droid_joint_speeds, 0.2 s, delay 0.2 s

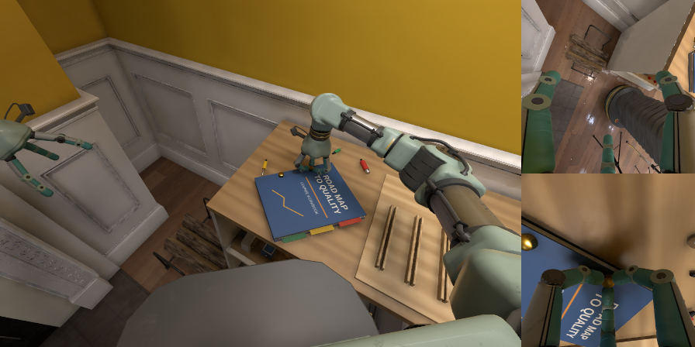R joints 65 34 -66 74 106 -115 156, 582 -257 25, 0 -1 -100, 13 -99 1, 14, tips 0 -15 132, 13 7 132, -13 8 132. L joints 85 56 -78 55 -106 107 -107, 577 448 166, 11 -41 -91, 29 -86 42, 142, tips 0 82 147, 71 -41 147, -71 -41 147. Torso joints 356. Base. Head -9 49. Camera 104 -10 588, 65 -10 -75, -15 -99 0

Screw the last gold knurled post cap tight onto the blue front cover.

[-0.08, -0.04, 0.17, 0.00, -0.04, -0.14, -2.16, 0.84, 0.000, -0.005, 0.000, 0.005, 0.002, 0.001, 0.000, 0.000, 0.000, 0.00, 0.00, 0.00, 0.00, 0.00, 0.00, 0.00, 0.00, 0.000, 0.000, 0.000, 0.000, 0.000, 0.000, 0.000, 0.000, 0.000, 0.000, 0.000, 0.000, 0.00, 0.00, 0.00]
